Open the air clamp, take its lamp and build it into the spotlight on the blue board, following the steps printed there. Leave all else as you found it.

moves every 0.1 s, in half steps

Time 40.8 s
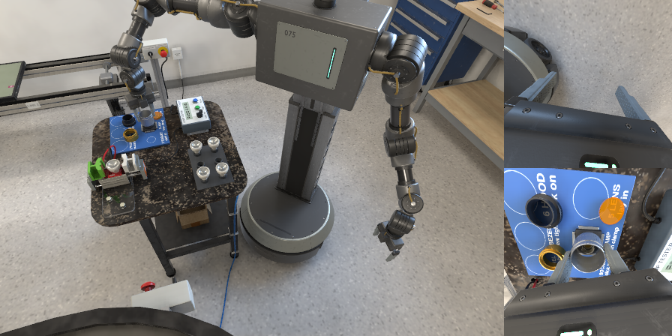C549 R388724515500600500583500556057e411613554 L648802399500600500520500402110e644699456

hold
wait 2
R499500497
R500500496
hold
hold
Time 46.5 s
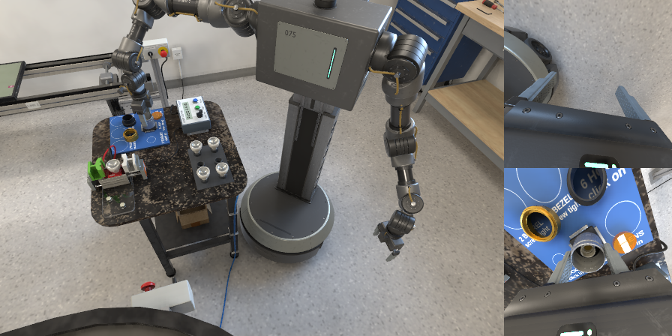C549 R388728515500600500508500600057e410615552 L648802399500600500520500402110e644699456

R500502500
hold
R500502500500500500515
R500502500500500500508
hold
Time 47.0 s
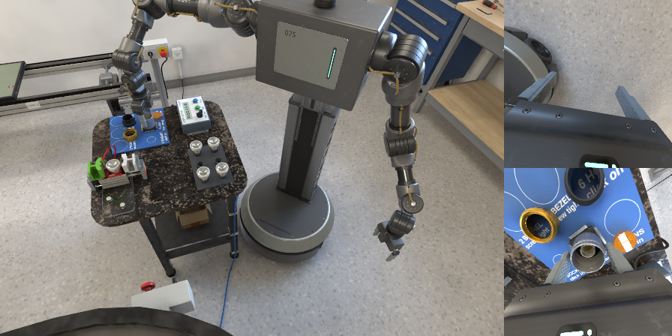C549 R388728515500600500510500600065e410615552 L648802399500600500520500402110e644699456

R498502499500498500500
hold
R500498500500470500500
R500498500500426500500
R500500500500392500500
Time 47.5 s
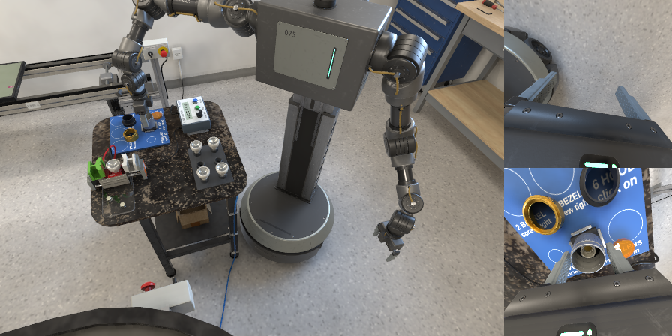C549 R388728515500600500479500598065e410615552 L648802399500600500520500402110e644699456

R500500500500380500500
R500500500500378500500
R500500500500376500500
R500500500500376500500
R501500498500376500500
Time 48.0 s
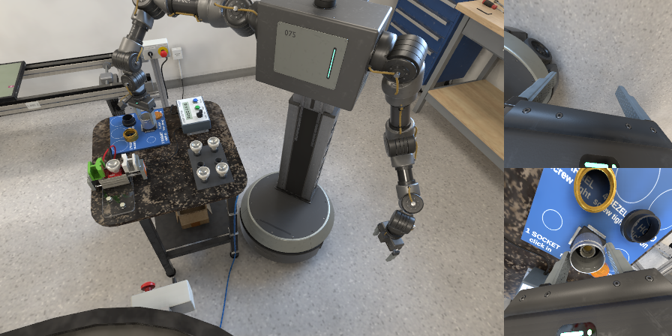C549 R388729515500600500405500532065e410615552 L648802399500600500520500402110e644699456

R501500498500376500500
R501500498500378500500
R500500500500378500500
R500500500500378500500
R500500500500378500500
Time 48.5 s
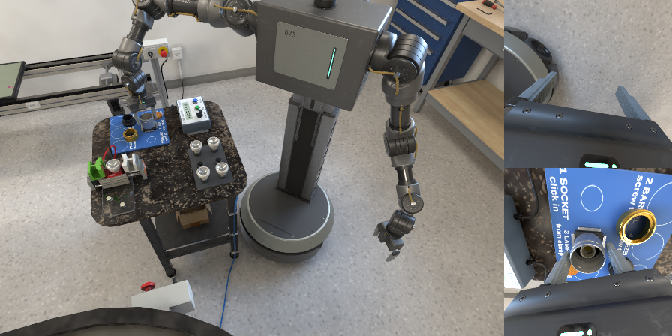C549 R388729515500600500424500435065e410615552 L648802399500600500520500402110e644699456

R500498500500376500500
R500498500500376500500
R500500500500378500500
R500500500500378500500
R500500500500376500500
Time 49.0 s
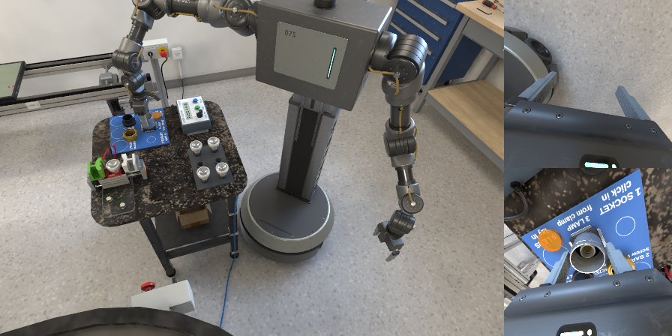C549 R388728515500600500518500402065e410615552 L648802399500600500520500402110e644699456

R500500500500378500500
R500500500500378500500
R500500500498378499500
R500500500498376499500
R500500500500376500500
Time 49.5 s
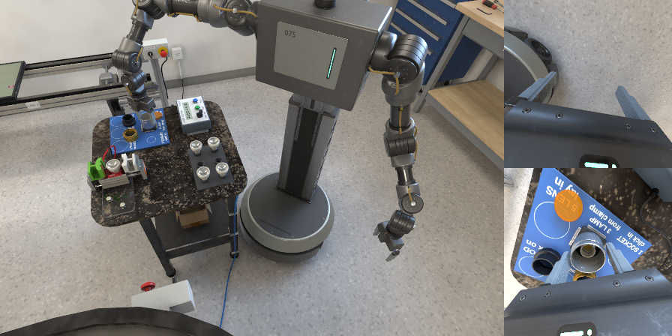C549 R388729515500600500589500455065e410615552 L648802399500600500520500402110e644699456

R500500500500376500500
R500500500500378500500
R500500500500378500460
R500500500500406500460
R501498498500448500460
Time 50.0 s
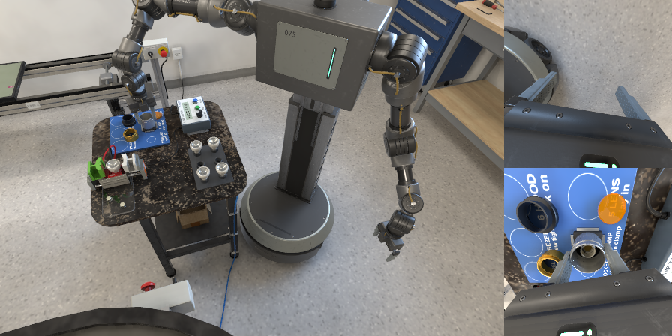C549 R388729515500600500584500553057e410615552 L648802399500600500520500402110e644699456

R500500500500514500490
R499500497498572499490
R500500500500610500490
R500500500500622500500
R500500500500622500500
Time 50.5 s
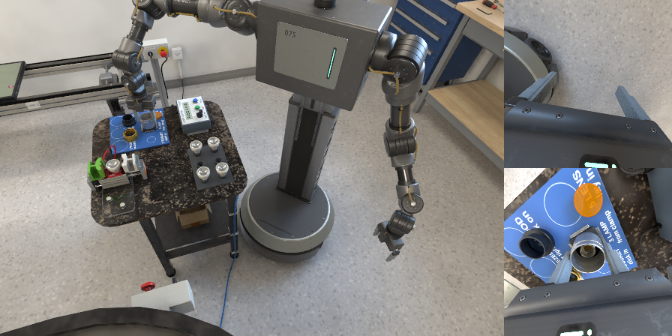C549 R388729515500600500599500488057e410615552 L648802399500600500520500402110e644699456

R500500500500622500500
R500500500500624500500
R500500500500624500500
R500500500500624500500
R500500500500622500500
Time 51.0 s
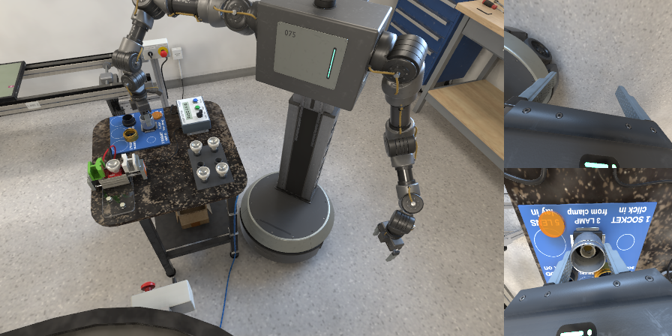C549 R388729515500600500540500408057e410615552 L648802399500600500520500402110e644699456

R500500500500622500500
R501500498500624500500
R501500498500624500500
R501500498500624500500
R501500498500622500500
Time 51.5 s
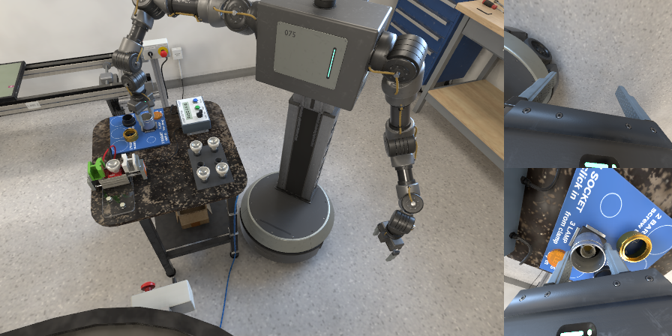C549 R388729515500600500450500413057e410615552 L648802399500600500520500402110e644699456

R501500498498624499500
R501500498498622499500
R501500498500622500500
R501500498500624500500
R501500498500624500500
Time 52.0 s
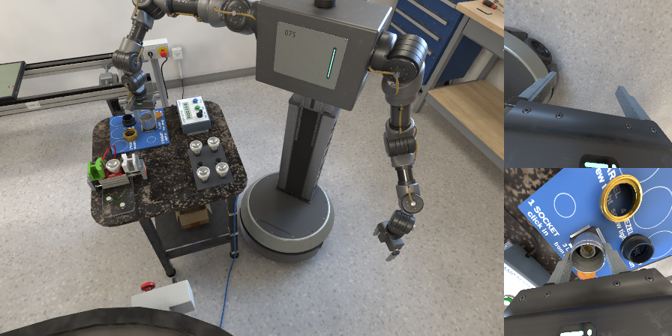C549 R388729515500600500400500509057e410615552 L648802399500600500520500402110e644699456

R499500497498624499500
R499500497498624499500
R499500497500622500500
R499500497500622500500
R499500497500624500500
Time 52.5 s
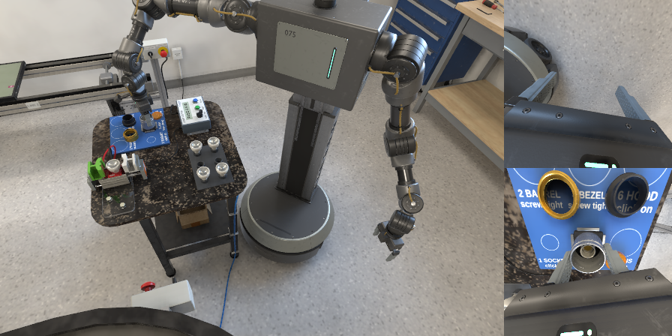C549 R388729515500600500448500585057e410615552 L648802399500600500520500402110e644699456

R498500499498624499500
R498500499498594499500
R498500499500550500500
hold
R500500500
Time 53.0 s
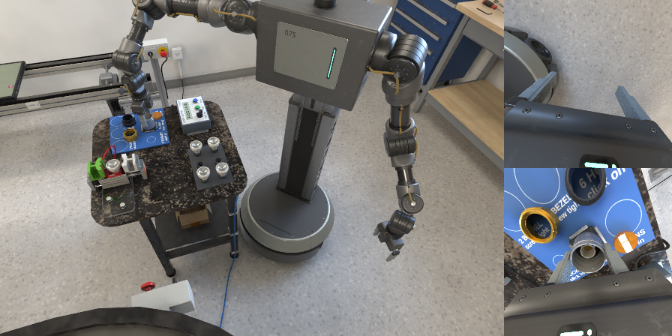C549 R388729515500600500509500600057e410615552 L648802399500600500520500402110e644699456

hold
R500500500500500500514
R500498500500500500509
hold
hold
R500500500500488500500
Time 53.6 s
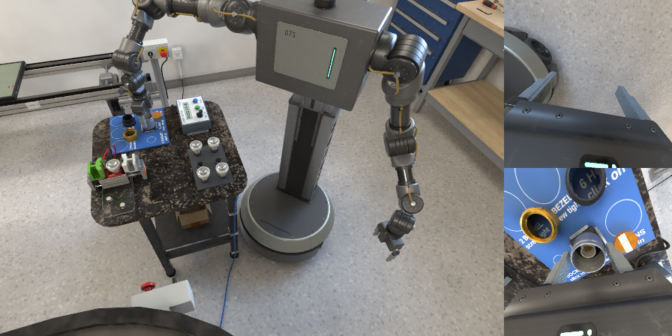C549 R388729515500600500509500600066e410615552 L648802399500600500520500402110e644699456

R500500500500448500500
R500502500500406500500
R500500500500384500500
R500500500500378500500
R500500500500376500500
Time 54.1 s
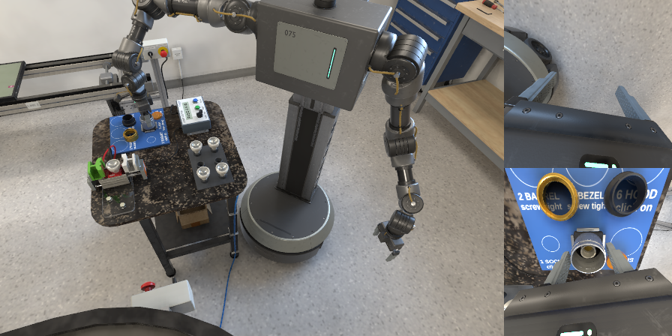C549 R388729515500600500442500581066e410615552 L648802399500600500520500402110e644699456

R500500500500376500500
R500500500500376500500
R500500500500378500500
R500500500500376500500
R500500500500376500500
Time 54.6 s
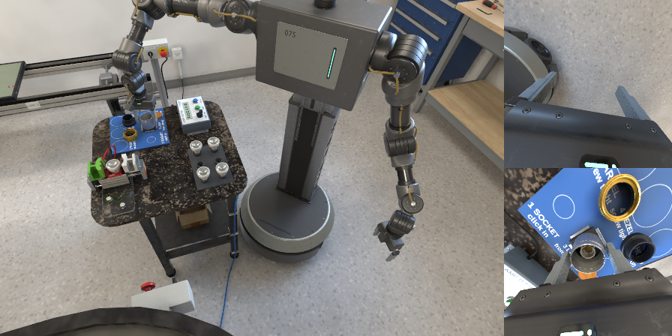C549 R388729515500600500400500502066e410615552 L648802399500600500520500402110e644699456

R500500500500376500500
R500500500500378500500
R500500500500378500500
R500500500499376502500
R501500498499378502500
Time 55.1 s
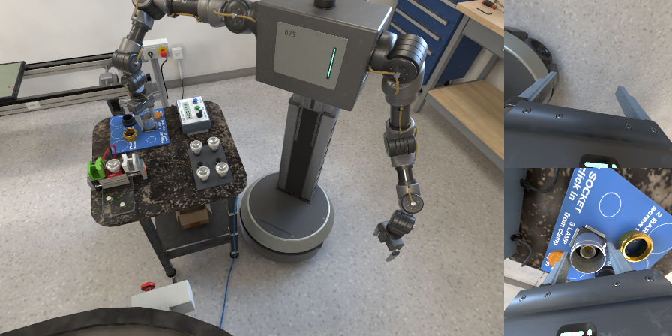C549 R388729515500600500457500410066e410615552 L648802399500600500520500402110e644699456

R500500500500378500500
R500500500500376500500
R500500500500376500500
R500500500500376500500
R500500500500378500500
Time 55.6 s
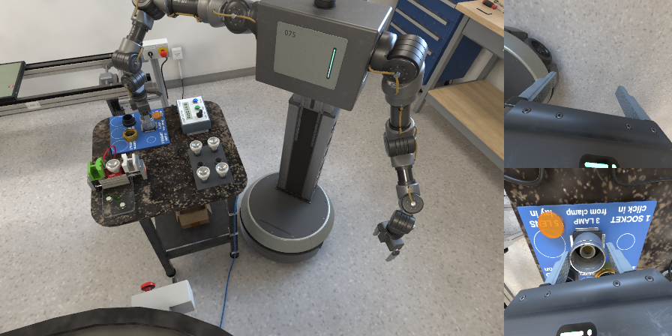C549 R388729515500600500556500417066e410616552 L648802399500600500520500402110e644699456

R500500500500378500500
R500500500500378500500
R502500501500376500500
R502500501498376499500
R500500500498376499500
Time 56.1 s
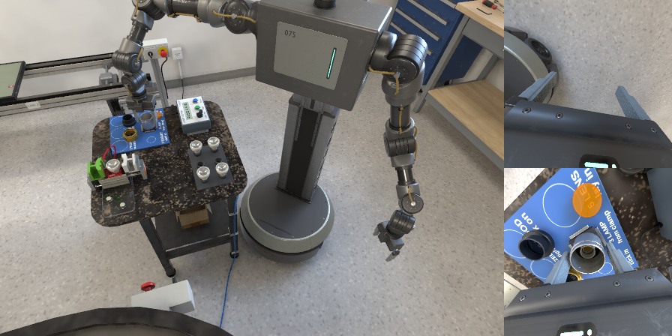C549 R388729515500600500600500506066e410616552 L648802399500600500520500402110e644699456

R499500502500388500500
R500500500500428500500
R500500500500470500500
hold
R500500500500500500460
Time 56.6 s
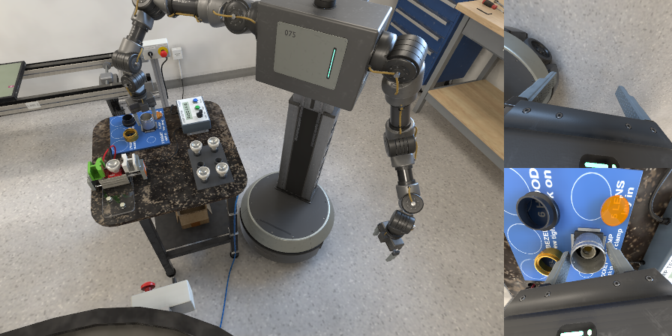C549 R388729515500600500583500556066e410616552 L648802399500600500520500402110e644699456

R501500498500500500460
R501500498500500500460
R501500498500500500460
R501500498500512500490
R501500498500552500490
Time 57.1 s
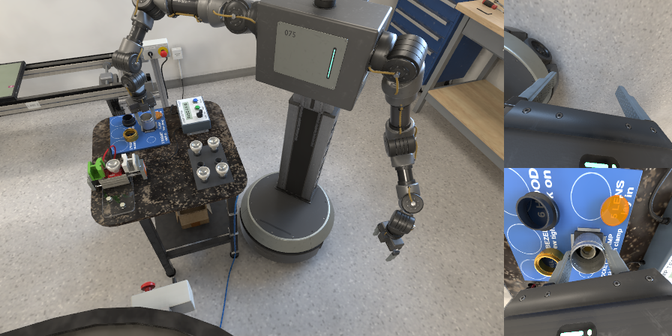C549 R388729515500600500584500554057e410616552 L648802399500600500520500402110e644699456

R501500498500592500490
R501500498500618500500
R501500498500624500500
R501500498500622500500
R501500498500622500500
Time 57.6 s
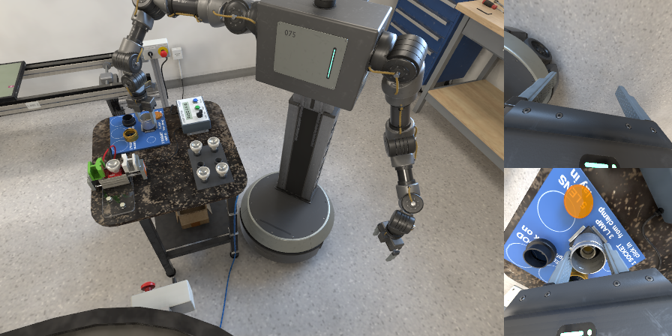C549 R388729515500600500595500468057e410616552 L648802399500600500520500402110e644699456

R501500498500624500500
R500500500500624500500
R500500500500624500500
R500500500500624500500
R498500499500624500500
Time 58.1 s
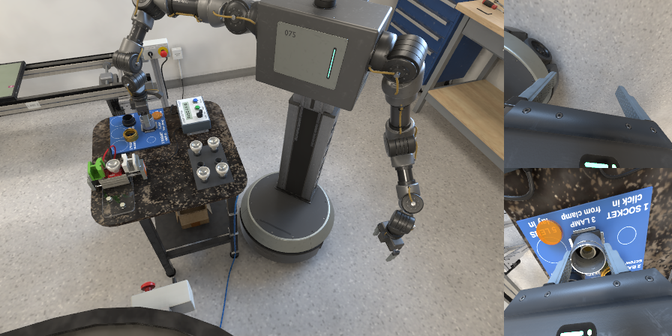C549 R388729515500600500521500402057e410615552 L648802399500600500520500402110e644699456

R500500500501624498500
R500500500501624498500
R500500500500624500500
R500500500500622500500
R500500500500624500500
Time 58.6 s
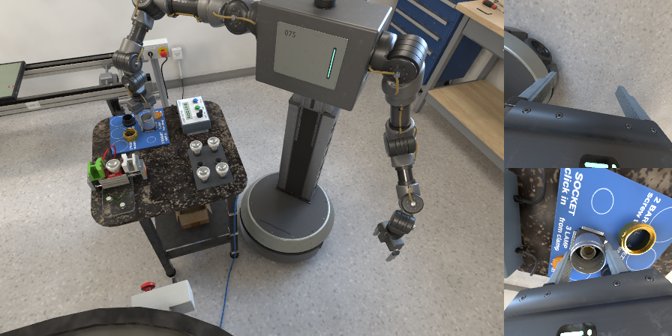C549 R388729515500600500426500433057e410615552 L648802399500600500520500402110e644699456

R500500500501624498500
R500500500501624498500
R500500500500622500500
R500500500500624500500
R500500500500622500500
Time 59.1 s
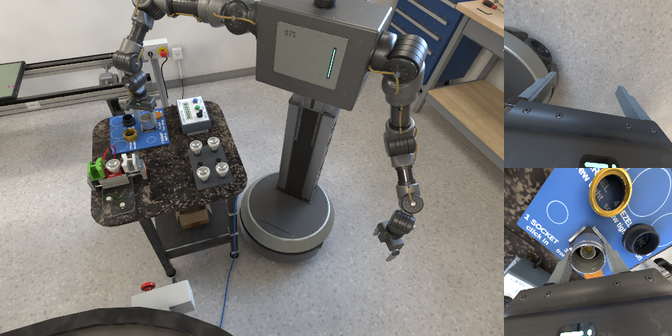C549 R388729515500600500405500530057e410616552 L648802399500600500520500402110e644699456

R500500500500622500500
R500500500498624499500
R500500500498624499500
R500500500498624499500
R500500500500612500500
